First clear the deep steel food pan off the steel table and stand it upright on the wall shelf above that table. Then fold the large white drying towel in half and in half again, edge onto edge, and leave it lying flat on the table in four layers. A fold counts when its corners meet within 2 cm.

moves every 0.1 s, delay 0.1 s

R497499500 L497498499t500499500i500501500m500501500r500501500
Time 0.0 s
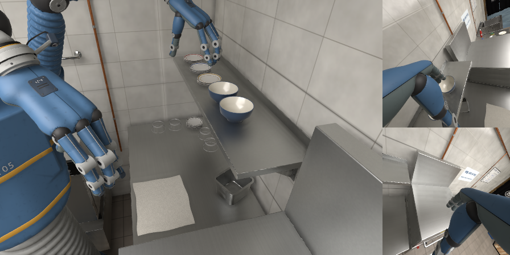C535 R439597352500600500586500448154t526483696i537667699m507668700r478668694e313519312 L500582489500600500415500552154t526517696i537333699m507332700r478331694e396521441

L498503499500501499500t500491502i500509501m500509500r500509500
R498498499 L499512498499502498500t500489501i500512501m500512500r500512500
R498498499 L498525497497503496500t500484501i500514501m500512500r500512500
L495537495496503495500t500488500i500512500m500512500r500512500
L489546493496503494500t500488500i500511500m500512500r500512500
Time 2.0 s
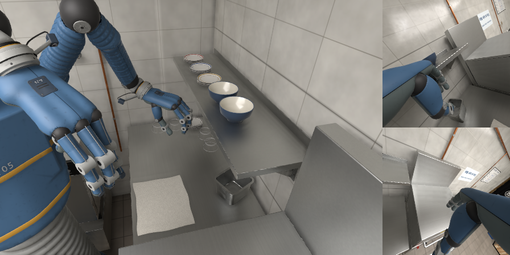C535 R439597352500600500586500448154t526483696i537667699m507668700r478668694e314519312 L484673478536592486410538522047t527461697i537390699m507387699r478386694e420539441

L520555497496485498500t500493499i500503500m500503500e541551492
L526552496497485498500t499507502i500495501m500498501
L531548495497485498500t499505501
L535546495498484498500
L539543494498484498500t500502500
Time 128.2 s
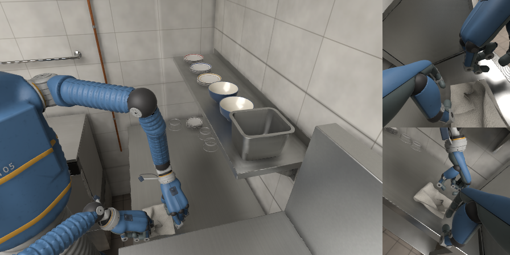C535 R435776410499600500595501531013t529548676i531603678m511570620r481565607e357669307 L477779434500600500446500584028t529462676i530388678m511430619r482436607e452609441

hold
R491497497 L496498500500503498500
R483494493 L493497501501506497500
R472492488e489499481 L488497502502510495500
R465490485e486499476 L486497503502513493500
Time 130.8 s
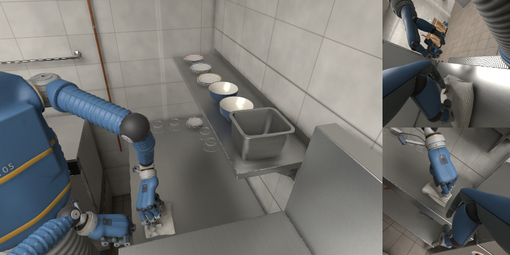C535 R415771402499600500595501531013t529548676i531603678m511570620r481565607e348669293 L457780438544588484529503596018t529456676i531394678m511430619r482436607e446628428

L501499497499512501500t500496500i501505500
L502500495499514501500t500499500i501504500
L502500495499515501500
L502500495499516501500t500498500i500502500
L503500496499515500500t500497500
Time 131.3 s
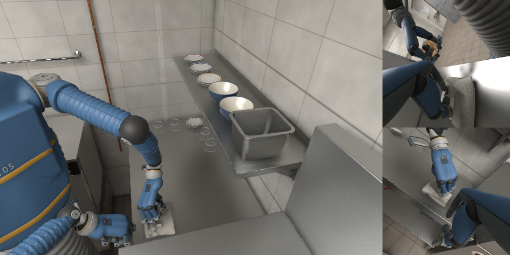C535 R415771402499600500595501531013t529548676i531603678m511570620r481565607e348669293 L458781436538588473550505586009t530451676i532402678m511430619r482436607e445630427

L502500496499513500500t500500499i500502499
L502500496500510500500t500497498i500505498m500500497r500500497
L501499497500508500500t500499500i500501500m499500500r499500500
L500500498500505500500t500496499i500503499m500500498r500500498
L499504499500503500500t500499501i500497501m500500502r500500502
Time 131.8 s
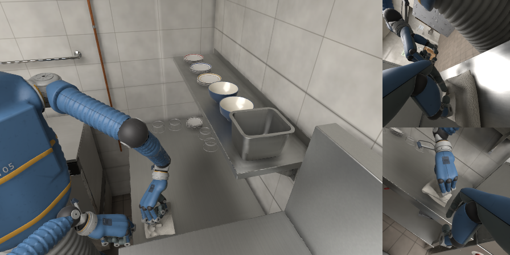C535 R415771402499600500595501531013t529548676i531603678m511570620r481565607e348669293 L459782434532588466564506577005t530448675i532405678m511430618r481436605e444632426

L499509499
L499510499
L499508500
L498505500
L499503500
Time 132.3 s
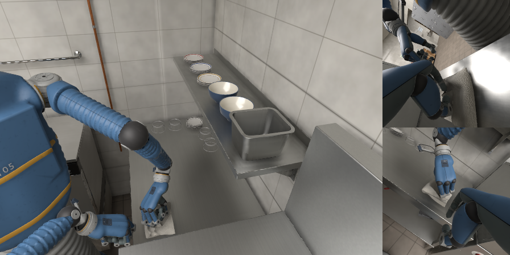C535 R415771402499600500595501531013t529548676i531603678m511570620r481565607e348669293 L459786434532589466565506576005t530447676i533402678m511430619r482435607e444636427

L499501500
hold
hold
hold
L499499500499500501500i499500500
L499500500497500501500
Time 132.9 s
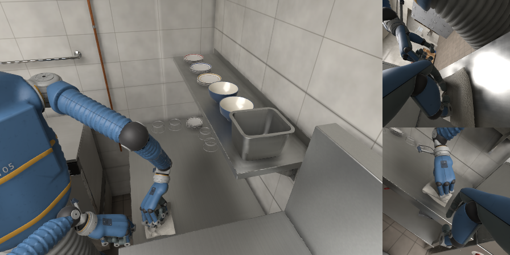C535 R415771402499600500595501531013t529548676i531603678m511570620r481565607e348669293 L459787434532588466565506576005t530447676i532402678m511430619r482435607e444637428

hold
hold
L498499499500500500500
Li500500501
hold
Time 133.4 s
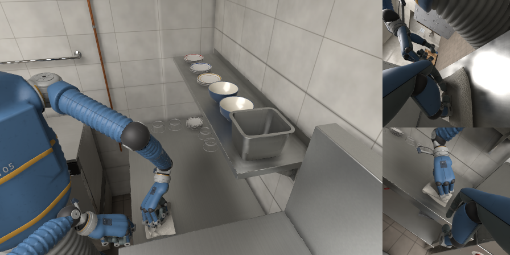C535 R415771402499600500595501531013t529548676i531603678m511570620r481565607e348669293 L459787434531588464565509576005t530447676i532402678m511430619r482435607e444638429

L499498500
hold
Lt500505501i500496500
L498495499t500516502i498486499
L497490498t500521502i498482499
L499483498t500519501i498489499
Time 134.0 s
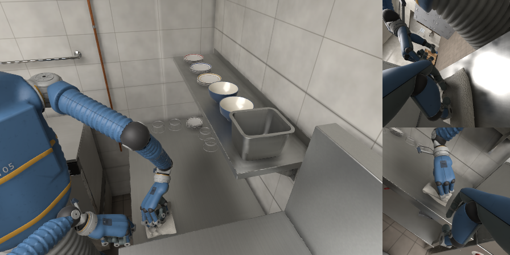C535 R415771402499600500595501531013t529548676i531603678m511570620r481565607e348669293 L459786434531588464565509576025t529460677i531390678m511430619r482435607e444637429

L501479499500499501500t500507500i500498500
L502482499501494502500t500497499i500502500
L500490498502489504500t500493498
L500495496502484505500t500495499
L500496496503481506500e500493498
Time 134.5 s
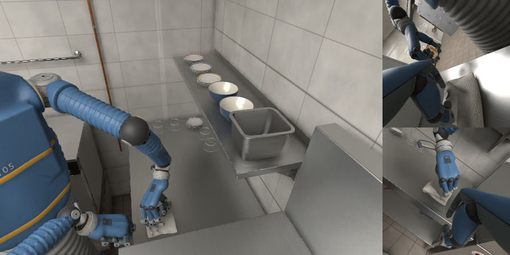C535 R415771402499600500595501531013t529548676i531603678m511570620r481565607e348669293 L459780433531590470554509584029t529463676i530388678m511430619r482435607e445630428

L500496496503480506500t500499500
L500496496503480506500
L501497495503480505500
L502497495503480505500
L501497496503481506500
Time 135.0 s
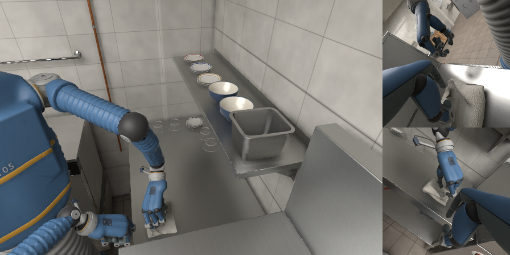C535 R415771402499600500595501531013t529548676i531603678m511570620r481565607e348669293 L461780432530594485522509597028t529462676i530388678m511430619r482435607e445624426

L501497497503481506500
L502497497503481506500
L503498497503480506500
L503498498502480505500
L503498498501480505500
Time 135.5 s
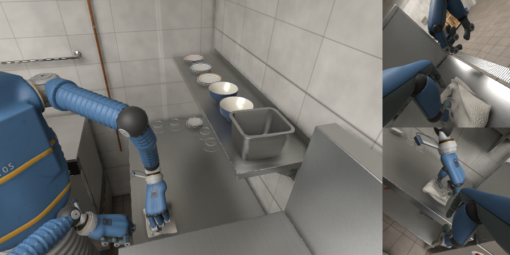C535 R415771402499600500595501531013t529548676i531603678m511570620r481565607e348669293 L462780432523597498489504599028t529462676i530388678m511430619r482435607e445618426

L502498500500481505500
L503498500499481505500
L504498501498480504500
L504498501498480504500
L503499502498480504500
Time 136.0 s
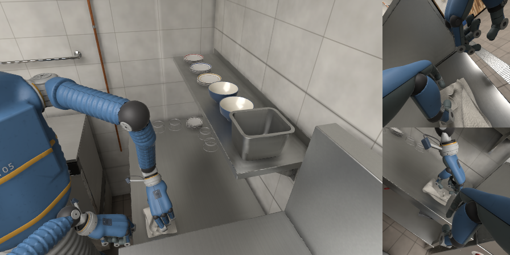C535 R415771402499600500595501531013t529548676i531603678m511570620r481565607e348669293 L464780432514599503457504590028t529462676i530388678m511430619r482435607e447614430

L503498502498480505500
L503499502498480505500
L504498502498480504500
L503499502498481504500
L503499503498482504500
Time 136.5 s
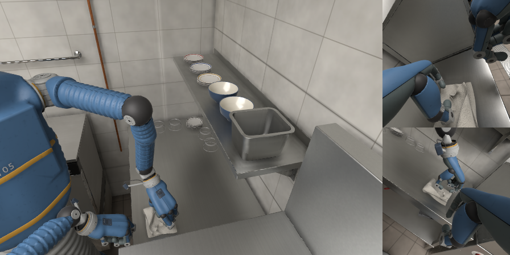C535 R415771402499600500595501531013t529548676i531603678m511570620r481565607e348669293 L466781433505600503429502571028t529462676i530388678m511430619r482435607e449612434

L502500502498484503500
L502500503499487503500
L501501502499490502500
L501501501500493501500
L499501500
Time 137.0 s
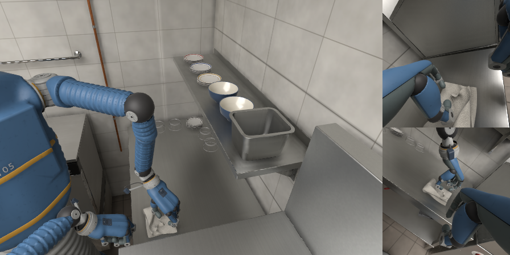C535 R415771402499600500595501531013t529548676i531603678m511570620r481565607e348669293 L467782434500600501416499554028t529462676i530388678m511430619r482435607e450611437

L499499499500499500500
hold
hold
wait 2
L497501505499500498500t500492500i501508500
L496503509498500497500t500488500i501512501e502515504
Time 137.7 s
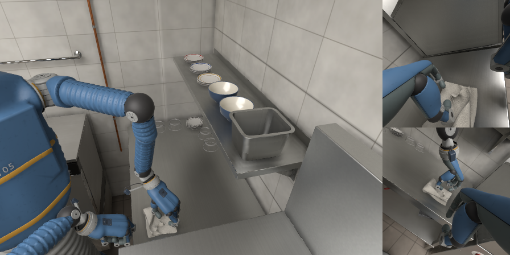C535 R415771402499600500595501531013t529548676i531603678m511570620r481565607e348669293 L467782434500600500416500554025t529461676i530389678m511430619r482435607e450612437

L495507510498500497500t500490500
L496508506t500496500
L497508502
L498507500
L499504499t500499500
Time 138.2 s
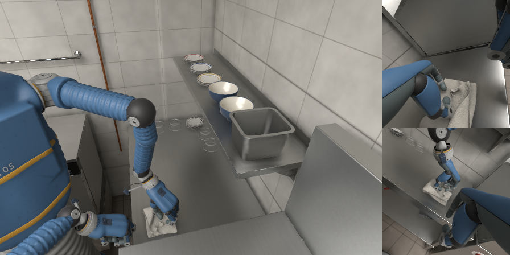C535 R415771402499600500595501531013t529548676i531603678m511570620r481565607e348669293 L466787437503600498416503554011t529452676i531399679m511430619r482435607e451618438

L499503499t500501499i500504498m500500499r500500499
L499501499t500500499i500500499m500500501r500500499
L500500499t500499500r500500499
L503498497m500500501r500500501
L504498496r500500501
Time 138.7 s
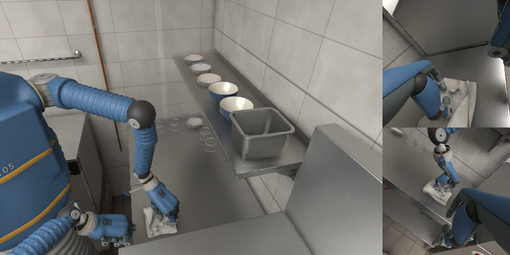C535 R415771402499600500595501531013t529548676i531603678m511570620r481565607e348669293 L467788437502600499416503554010t530451676i532399678m511430620r482435606e451619438

L506498495
L506498495
L506498495
L505498495
L505498495
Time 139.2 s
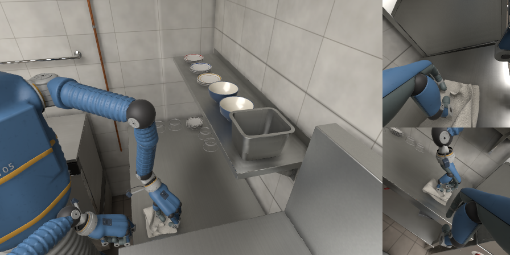C535 R415771402499600500595501531013t529548676i531603678m511570620r481565607e348669293 L470788435502600499416503554010t530450676i532399678m511430620r482435607e450618438

L504498496
hold
hold
hold
L498492500
L498486500
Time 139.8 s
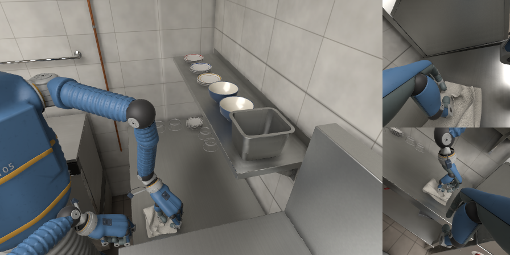C535 R415771402499600500595501531013t529548676i531603678m511570620r481565607e348669293 L471788434502600499416503554010t530450676i532399678m511430620r482435607e450618437

L497480502
L496479503500501500500
L495485504500506501500
L497491503500511503500
L498497503501516504500
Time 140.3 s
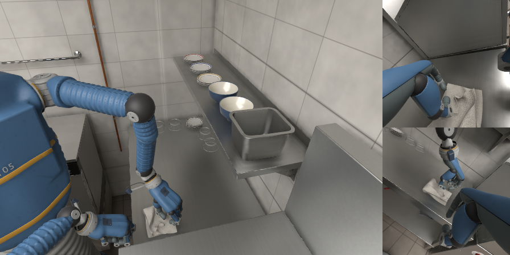C535 R415771402499600500595501531013t529548676i531603678m511570620r481565607e348669293 L470781435502600499418503557010t530450676i532399678m511430620r482435607e451611439

L499498502501519504500
L498497503500520504500
L497497503500520505500
L496497505500519505500
L495498505501519504500
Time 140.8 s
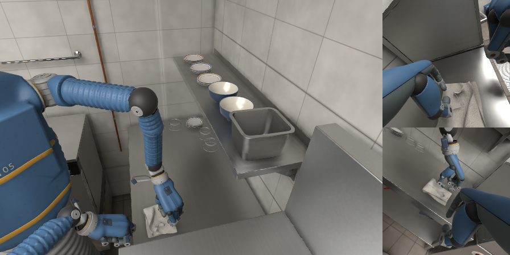C535 R416771402499600500595501531013t529548676i531603678m511570620r481565607e348669293 L469780436495600500440497580010t530450676i532399678m511430620r482435607e453608445

L495498505500519504500
L496498504500520504500
L496498506500519505500e500507499
R499499501 L495498506501519504500e499509495
R501499506498498499500 L495498505501519504500e498513491
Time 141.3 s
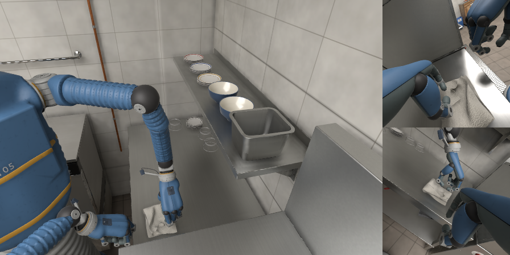C535 R415771402499600500595501531013t529548676i531603678m511570620r481565607e348669293 L468780438489599503469493595010t530450676i532399678m511430620r482435607e453609447

R503500514496496498500 L495498504501520504500e498512492
R506500524493493497500 L495499504501520504500e497515489
R508501531491491496500 L495499504501519504500e496517486
R511500538489488494500 L495499505501519504500
R512501541487487494500e531495551 L495498504501519505500
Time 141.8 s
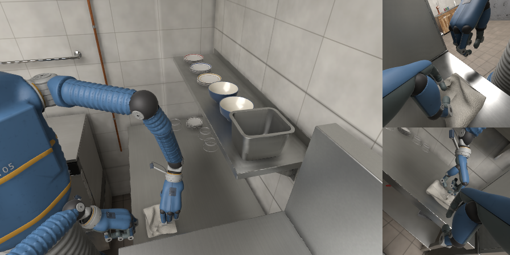C535 R419772411503600491592501540013t529548676i531603678m511570620r481565607e357668306 L465780441485598509501491600010t530450676i532399678m511430620r482435607e452614442

R513501543487487494500e529495555 L495498504501519505500
R513501543487487493500e525495556 L494498503501519504500
R512502542488487493500e522494555 L494499504501519504500
R512502539488487493500e518495553 L495499502501518503500
R514505534490489494500e512498548 L495499503501516503500
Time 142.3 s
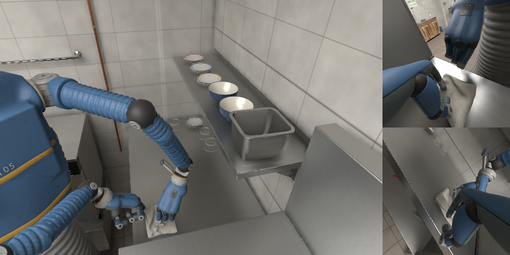C535 R426774430516594471581504558013t529548676i531603678m511570620r481565607e369665332 L463780443481597515533492594010t530450676i532399678m511430620r482435607e450620435

R517508530493491495500e502509539 L496498501501513503500
R519512523497494497500e493520529 L496498501501509502500
R520515517e491521522 L497500500500507501500
R518514509e494514517 L497505501
R514511506e496509512 L499510500
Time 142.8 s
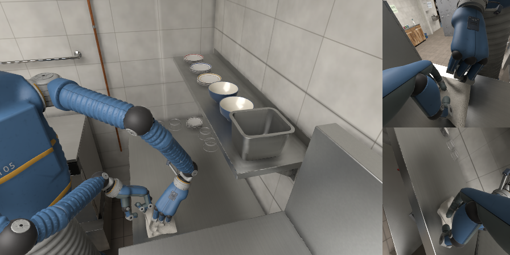C535 R435779441523590464575508566013t529548676i531603678m511570620r481565607e368670348 L462780444481596519550493586010t530450676i532399678m511430620r482435607e448624432

R507505502 L498509500
R502501501 L498504500
hold
R498499498501500499500
L498497499500500500500
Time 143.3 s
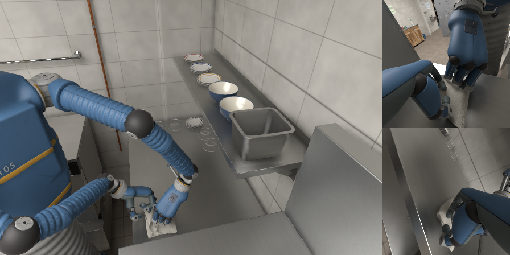C535 R439782443524591465575506566013t529548676i531603678m511570620r481565607e368672349 L462784445481596519550493586010t530450676i532399678m511430620r482435607e448627433

hold
R499498500 L499498500
R499499500 L499499500
R499503500e497507504 L499502500
R498508500e493513505 L498505500
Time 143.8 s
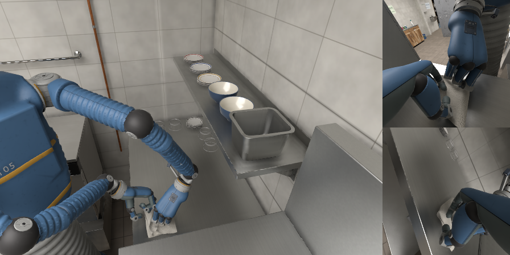C535 R439782442524591465575505566013t529548676i531603678m511570620r481565607e367672349 L462784445481596519551493586010t530450676i532399678m511430620r482435607e448627433

R498511499e490517505 L498506500
R498510500e490516505 L498505500
R498507499e493511505 L498504500
R498505499e496507504 L498503500
R499502499 L499501499
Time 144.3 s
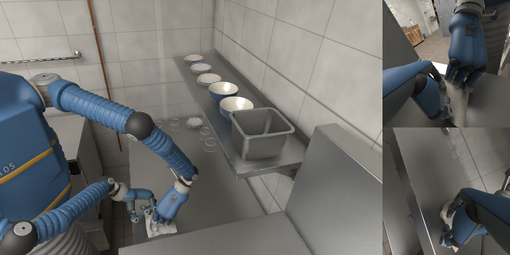C535 R439787443524591465575506566013t529548676i531603678m511570620r481565607e364678350 L462787445481596519551493586010t530450676i532399678m511430620r482435607e448630434

R498502500 L499500499
hold
hold
hold
L498499500
R498500499
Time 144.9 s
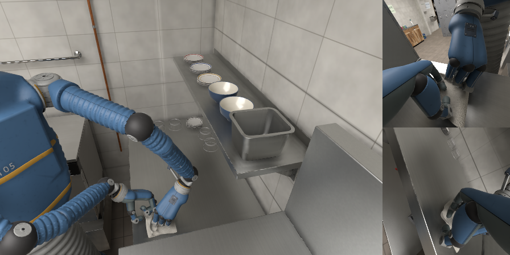C535 R439788443524591466575505566012t529548676i531602678m511570620r481565607e363679350 L462788445481596519550493586010t530450676i532399678m511430620r482435607e448631434

Ri500501501
L499499499
hold
hold
L498498500
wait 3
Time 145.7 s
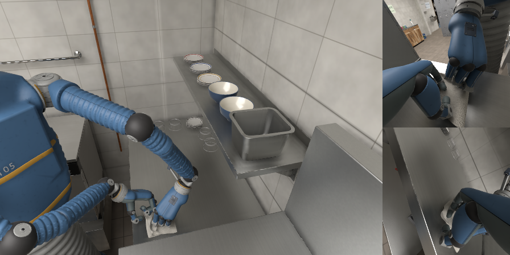C535 R439788443524591466575505566013t529548676i531603678m511570620r481565607e363679349 L462788445481596519550493586010t530450676i532399678m511430620r482435607e448631434

hold
L499499500
hold
L498500500
hold
hold
Ri499501501 L498499500i500500501
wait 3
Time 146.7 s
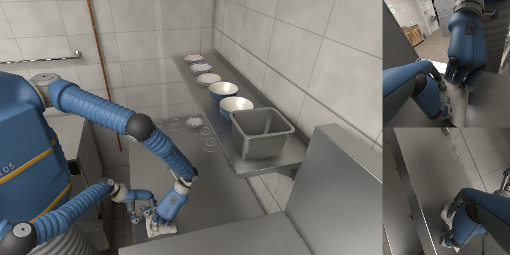C535 R439788443524591466575505566013t529548676i531603679m511570620r481565607e363679349 L462789445481596519550493586009t530450676i532400678m511430620r482435607e448632434

L500499500
L502499498
L504500497
L506500496
L507500495
L508501495i499499501
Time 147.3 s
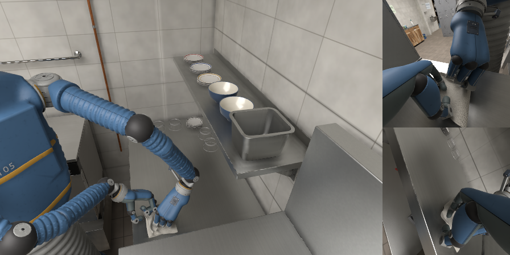C535 R439788443524591466575505566013t529548676i531603679m511570620r481565607e363679349 L464789443480596519551493586009t530450676i532400678m511430620r482435607e448633434

L509501495
L508501495
L508501495i499497502
L507501496
Ri500499500 L506501497
